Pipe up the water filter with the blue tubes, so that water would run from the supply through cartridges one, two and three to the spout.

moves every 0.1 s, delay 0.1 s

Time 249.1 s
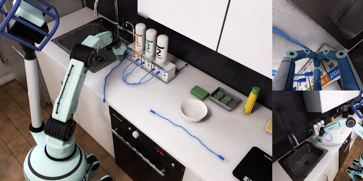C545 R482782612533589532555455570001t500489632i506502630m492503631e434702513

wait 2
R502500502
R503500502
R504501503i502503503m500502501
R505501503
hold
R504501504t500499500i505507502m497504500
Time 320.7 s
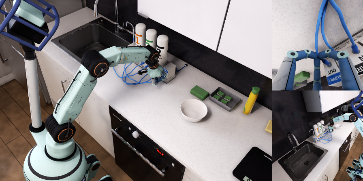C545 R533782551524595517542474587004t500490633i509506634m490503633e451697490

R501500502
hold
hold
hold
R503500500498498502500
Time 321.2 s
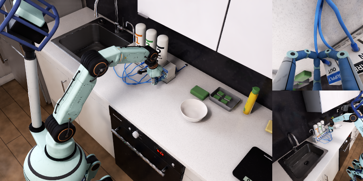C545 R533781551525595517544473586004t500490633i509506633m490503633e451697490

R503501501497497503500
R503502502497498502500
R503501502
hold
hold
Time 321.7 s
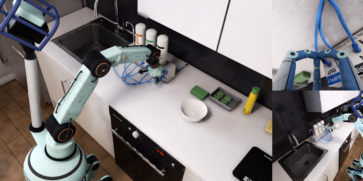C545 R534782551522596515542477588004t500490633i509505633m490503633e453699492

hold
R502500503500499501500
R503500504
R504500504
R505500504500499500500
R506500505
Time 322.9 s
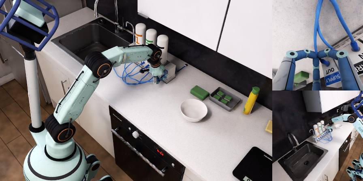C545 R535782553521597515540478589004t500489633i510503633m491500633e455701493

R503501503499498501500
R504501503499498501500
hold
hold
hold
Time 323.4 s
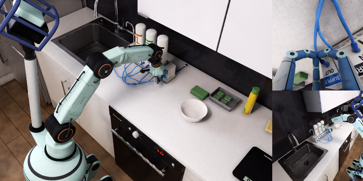C545 R535782553519597514539479590004t500489633i510502633m491500632e456702494

R503499502500501499500
R503498502
R503498502501501499500
R504498502
R504498501
hold
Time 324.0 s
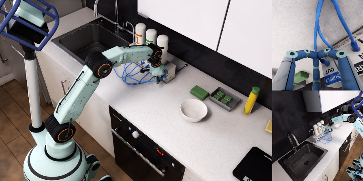C545 R536781553520597515540478589004t500489633i510502633m491500632e455701493

hold
hold
R501500501499500500500
R500500500499499501500
R499501500498499502500
R499501500498499503500
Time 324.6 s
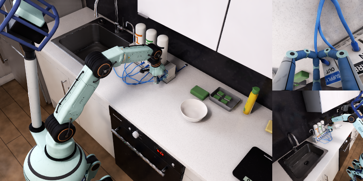C545 R535781552520597514540479589004t500489633i510503633m491500633e455701493

R499501501498499502500
hold
hold
R501500500500500500500
hold
R502500501498498502500
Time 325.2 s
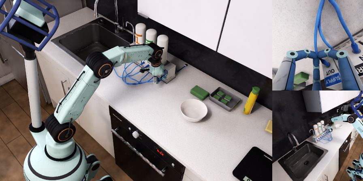C545 R535782552518598512540482590004t500490633i510503633m491501633e456702494

R502500501496497504500
R503501502496497504500
R503501503
R504500504499498501500
R505500504
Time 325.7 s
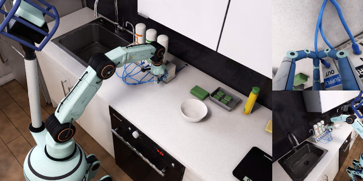C545 R535782553512599508537488592004t500489633i510503633m491501633e459706496

R505500504
R504500504
R504500503
hold
hold
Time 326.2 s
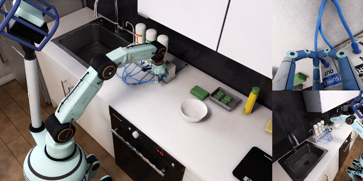C545 R536782553512599508536488593004t500489633i510503633m491500633e460707497

hold
hold
R500501501
R498501499
R497501498
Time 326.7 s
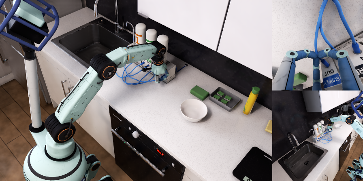C545 R536782553512599508536488593004t500489633i510503633m491500633e459706496

R496501497
R496501496
R495501495
R496500496
Rt500510493
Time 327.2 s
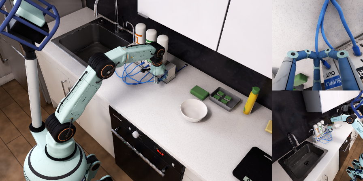C545 R534782552512599508536488592003t500492633i510505633m491503633e458704495

hold
hold
R500500499t500507493i486492489m513494489
R502501501t500499496i495497494m505499494
Rt500490499i505503498m494505498
R500500499t500487501i508506500m490508500
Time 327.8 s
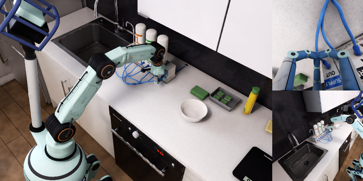C545 R535782552512599508536488593006t500489631i511505631m491503631e458705495

R499497497t500487502i509506501m489509501
R498494496t500493501i509505502
R496491494t500499500m498502501
R494488493i505503501
R492486491i500500501m501499500
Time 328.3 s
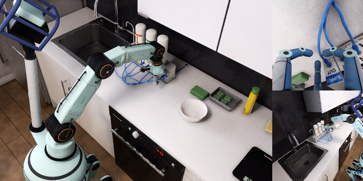C545 R533778549512599508536488593029t500478633i521512633m481511633e456702493

R491487490i498499500
R494492493
R498497498
hold
Ri499499500
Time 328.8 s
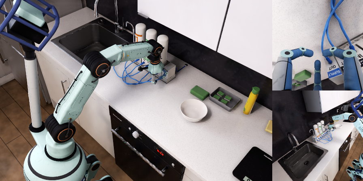C545 R531775547512599508536488593027t500479633i519511633m481511633e454699491

R499500499
R495497497
R490493494
R482488490
R475485487
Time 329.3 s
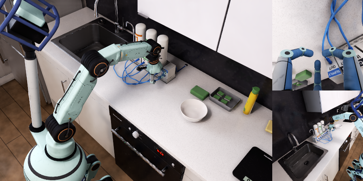C545 R526772544512599508536488593027t500479633i519511633m481511633e449695488

R471484484
R471485484
R482490490
R494497496
hold
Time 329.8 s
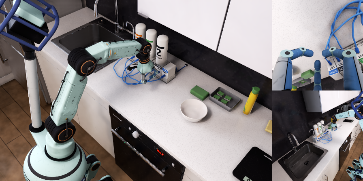C545 R515766538513599508536488593027t500479633i519511633m481511633e439687481

hold
R487495492t500494500i505503500m495503500
R474491483499501500500t500487503i515509508m485509508
R466489480t500480511i523514513m477514513
R465491480t500469513i528516512m472516512
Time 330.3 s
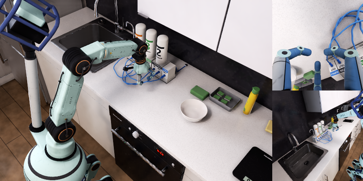C545 R506763533513599507537488592054t500467637i531518640m469518640e431682475

R466492481t500464510i532518507m469518507
R466493480t500460504i531518502m469518502
R466493481
R466493482
R467495484
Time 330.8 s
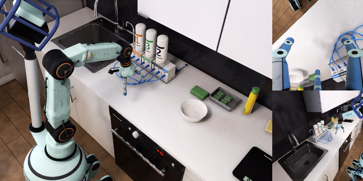C545 R487759522513599507537488592142t500418647i570541647m430541647e415677462

R470497486
R476498489
R483499493
R492500497
hold
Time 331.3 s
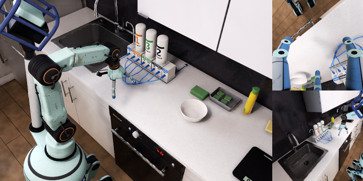C545 R476758517513599507537489592142t500418647i571541647m429541646e407676454

R500500500
hold
hold
hold
hold
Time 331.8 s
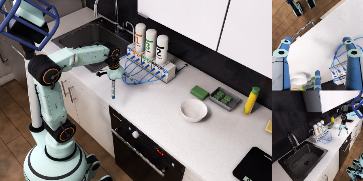C545 R476758517512599507537489592142t500418647i571541647m429541646e407676454

hold
hold
hold
